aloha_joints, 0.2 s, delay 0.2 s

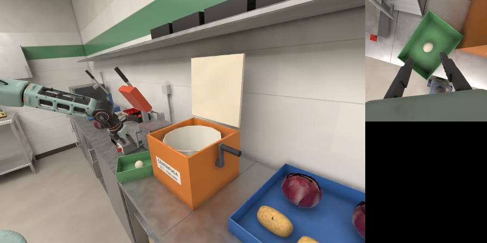R joints -77 57 -70 107 86 49 124, 574 304 175, 38 20 -90, 42 -91 -3, 57. Torso joints 255. Camera 324 -502 562, 56 75 -35, 78 -62 -10
[-1.340, 1.003, -1.226, 1.872, 1.501, 0.851, 2.161, 0.71, 0.255]

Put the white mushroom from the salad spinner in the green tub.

done
